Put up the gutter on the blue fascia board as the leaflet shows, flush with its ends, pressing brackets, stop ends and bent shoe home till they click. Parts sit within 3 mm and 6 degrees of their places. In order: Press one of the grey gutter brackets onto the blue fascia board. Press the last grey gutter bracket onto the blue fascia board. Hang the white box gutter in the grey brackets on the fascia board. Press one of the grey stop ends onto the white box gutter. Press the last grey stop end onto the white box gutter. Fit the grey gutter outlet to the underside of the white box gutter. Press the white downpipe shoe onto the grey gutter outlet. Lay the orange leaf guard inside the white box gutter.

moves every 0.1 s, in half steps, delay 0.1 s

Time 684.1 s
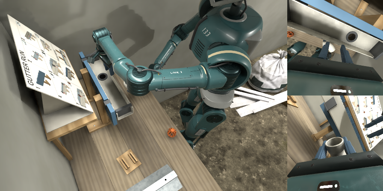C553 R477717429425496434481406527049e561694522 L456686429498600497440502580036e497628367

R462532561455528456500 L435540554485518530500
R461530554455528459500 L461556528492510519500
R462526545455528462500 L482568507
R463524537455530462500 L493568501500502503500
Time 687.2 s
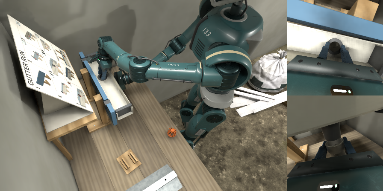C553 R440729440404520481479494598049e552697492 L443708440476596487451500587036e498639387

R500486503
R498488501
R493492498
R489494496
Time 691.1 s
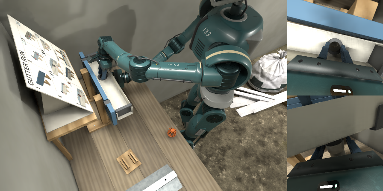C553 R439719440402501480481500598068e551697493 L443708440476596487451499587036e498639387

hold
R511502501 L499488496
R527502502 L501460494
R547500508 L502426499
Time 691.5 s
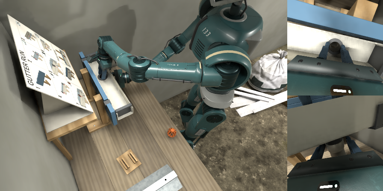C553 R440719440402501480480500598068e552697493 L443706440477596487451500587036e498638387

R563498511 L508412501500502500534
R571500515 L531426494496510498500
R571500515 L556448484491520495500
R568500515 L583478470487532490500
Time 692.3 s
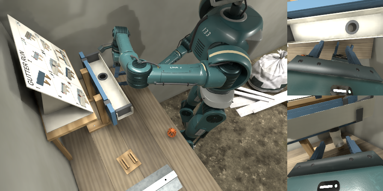C553 R463719445402501480480500598068e572704504 L467691431480596482484514598070e497626370

L590548443488544479500
L589550442491540479500
R500500500 L585554440494538479500
L583554437497536480500
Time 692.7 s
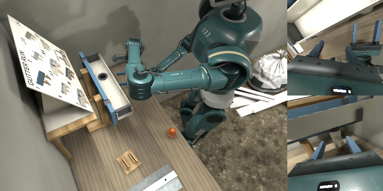C553 R463719445402501480480500598068e572705504 L486701419488597480517522596070e498628359

L581554435497534480500
L580552437498530481500
L580552437501528482500e523518446
L580552434502526483500
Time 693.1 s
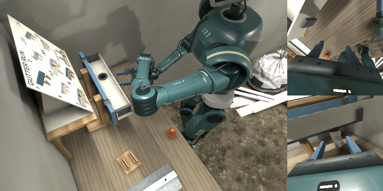C553 R463719445402501480480500598068e572705504 L503712405496598481542519589070e502634346

L580552434502526483500
L580550434503524485500
L580546434503522485500
L576540435504518486500
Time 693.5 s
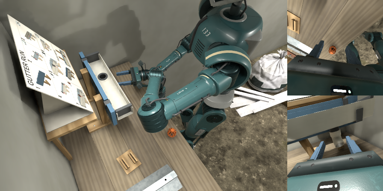C553 R463719445402501480480500598068e572705504 L519723391504598483559511580070e509638334

L571536438503516488500
L563532447504514489500e549518449
L557530452503514490500e551522452
L549526459504510492500e552520456
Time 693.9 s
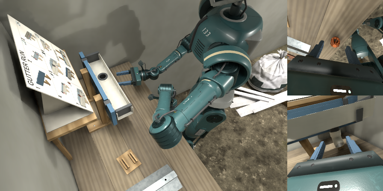C553 R463719445402501480480500598068e572705504 L534730379511598485569504572070e518642322

L539520466502508493500e547516460
L523510481
L508504494
L500500500500500500500
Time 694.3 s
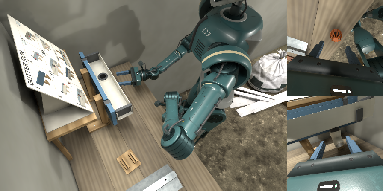C553 R463719445402501480480500598068e572704504 L541733373514598486573500569070e528646315

hold
hold
hold
hold
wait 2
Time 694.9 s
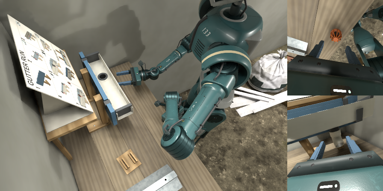C553 R463719445402501480480500598068e572704504 L541733374514598486573500569070e528646315

R503498500
hold
hold
hold
L499524498
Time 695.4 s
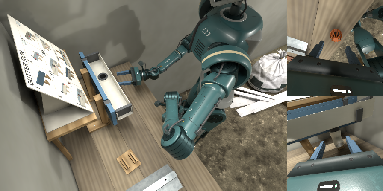C553 R463719445402501480480500598068e573705504 L541733374514598486573500569070e528646315

L499546498
L500556500
L501556502501500502500
L501550502
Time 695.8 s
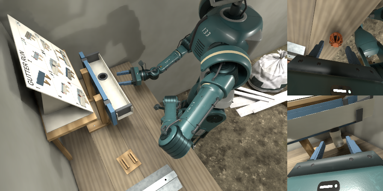C553 R463719445402501481481500598068e573705504 L540743374514598486573500569070e526650317

L500542500
L500526500
hold
hold
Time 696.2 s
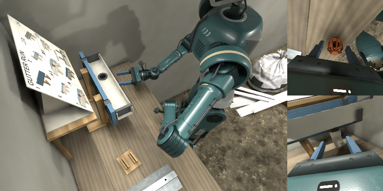C553 R463719445402501480480500598068e573705504 L541750374513598486573500569070e525654320

L500498500500500500460
L500500500500500500460
L500500500500500500460
L500500500500500500460
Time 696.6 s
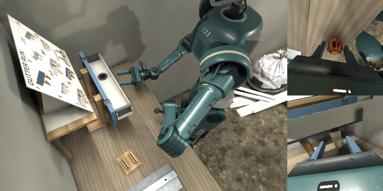C553 R463719445402501480480500598068e573705504 L541750374513598486573500569053e525655320

L500500500500500500460
L500500500500500500490
L500500500500500500490
L500500500500500500490
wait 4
L498472501
L494446505500502500500e500470487
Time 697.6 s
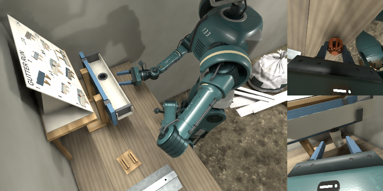C553 R463719445402501480480500598068e573705504 L541750374513598486573500569043e525655320

R500500500 L475434523503514500500e484464500
L456436540506528501500
L438442557508540501500
L428450567511546501500
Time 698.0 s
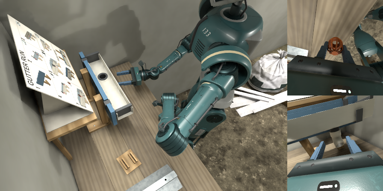C553 R463719445402501480481500598068e573705504 L536738378511599487579499561043e523648320

L425452570511548501500
L424448571510548503500
L425446570508548504500e454462552
L427446568508548504500
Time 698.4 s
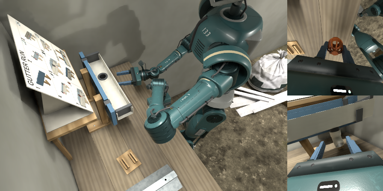C553 R463719445402501481481500598068e573705504 L520727392507599491595496531043e513643328

L427444568507550505500
L430444569507550505500
L431442568505548506500
L429438564503546508500
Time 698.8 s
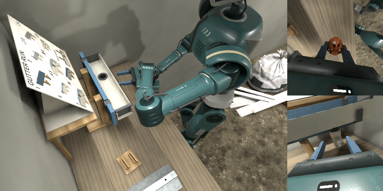C553 R463719445402501481481500598068e573704504 L505715407501600495600499495043e505635339

L429434562502546506500
L429434562501546504500
L428434560499546506500
L427436556498544507500e487462554
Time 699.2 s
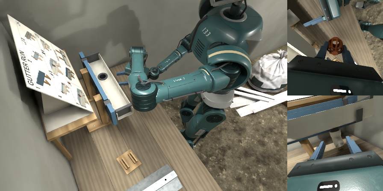C553 R463719445402501481481500598068e573704504 L490701420496600497592503462043e501628350

L421436552496544508500
L417440550496542508500
L411452545493542508500
L404464540491540507500
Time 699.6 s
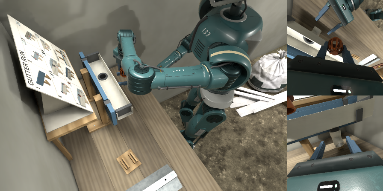C553 R463719445402501481481501598068e573705504 L474688431490599497576506435043e498622362

L398478532489536506500
L399494524489532506500
L412514514489524506500
L431532509491516505500
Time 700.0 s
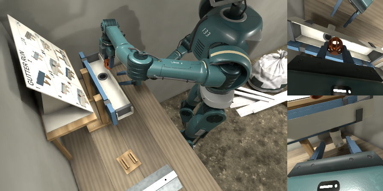C553 R463719445402501481481500598068e573705504 L453683439486599493556502417043e497621376

L457546504495510504500
L478554502
L493554498
L499548498
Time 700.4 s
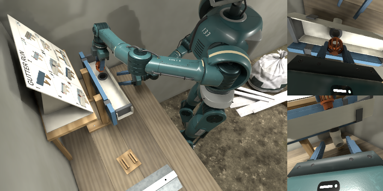C553 R463719445402501481481500598068e573705504 L443691440483598491549500413043e497627385

L500530500
hold
hold
hold
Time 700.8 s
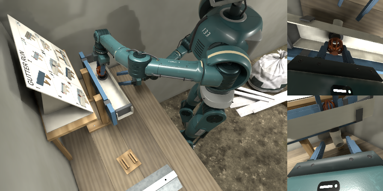C553 R463719445402501480480500598068e573705504 L443698440483598491549500413043e497631386

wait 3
L502508503493500511500
L504514505486500521500
L507518505484500525500
L503516500486498524500
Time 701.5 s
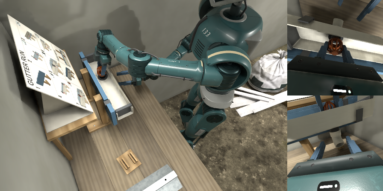C553 R463719445402501480480500598068e573705504 L443699440476596486549500413043e497630387

L502516499491500515500
L500514500497500505500
L501508502
L504506502
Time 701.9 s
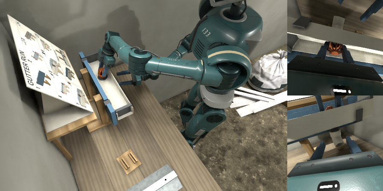C553 R463719445402501480480500598068e573705504 L444702440465591479549499413043e497631388

L503506500502500496500
L499510498504500492500
L495510497507500487500
L495510497512500483500
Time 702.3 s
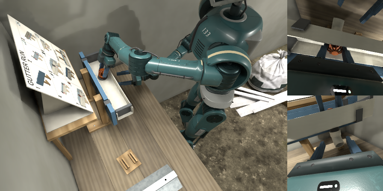C553 R463719445402501480480500598068e573705504 L444704440468593481549499413043e497632388

L495510497511500481500
L496512498510500484500
L499510498507500489500
L500508500503500495500
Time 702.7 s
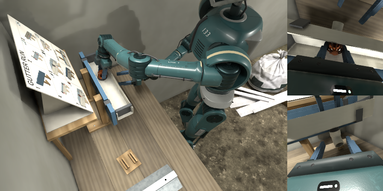C553 R463719445402501480480500598068e573705504 L443706440480597488549500413043e497635387

L500504500500500497500
hold
hold
L500504500498500501519
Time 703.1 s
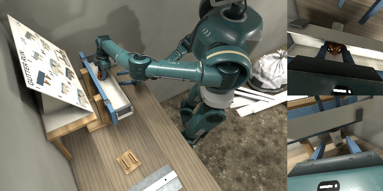C553 R463719445402501480480500598068e573705504 L443707440483598490549500413043e497636387

L500502500
hold
L501498502500500500500
hold
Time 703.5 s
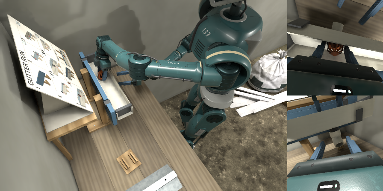C553 R463719445402501480480500598068e573705504 L443707440482598489550499413062e497636388

L500498500
hold
hold
hold
R527500504 L505482503
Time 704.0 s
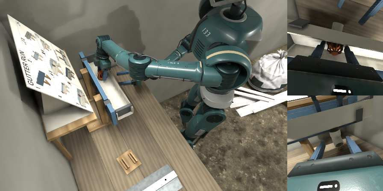C553 R463719445402501480480500598068e573705504 L443707440482598489549499413062e497636388

R552500510 L509462508
R561500513 L516438510
R553500509 L520426512
R532500505 L527422514
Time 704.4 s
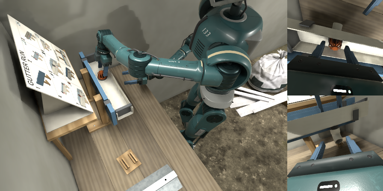C553 R473719447402501480480501598068e579705508 L446697442482598489549500413062e497632387

R511500501 L536426520
L546432525
L550438527
L544448524
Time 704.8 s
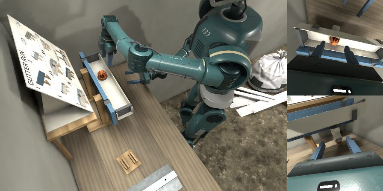C553 R475719447402501481481500598068e583705510 L454682446482598489549500413062e497622385

L535458518
L520478509
hold
hold
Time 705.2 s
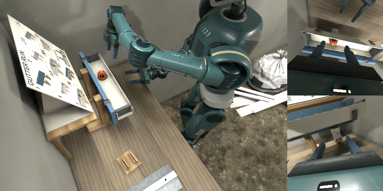C553 R475719447402501480480500598068e582705509 L460675449482598489550499413062e498617386

hold
hold
hold
hold
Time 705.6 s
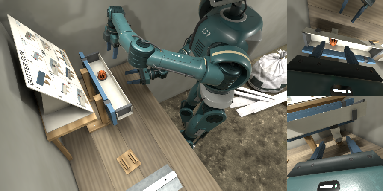C553 R475719447402501480480500598068e582705509 L460675449482598489550499413062e498617386

hold
hold
hold
hold
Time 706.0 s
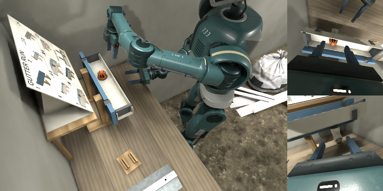C553 R475719447402501480480500598068e582705509 L460675449482598489550499413062e498617386

done
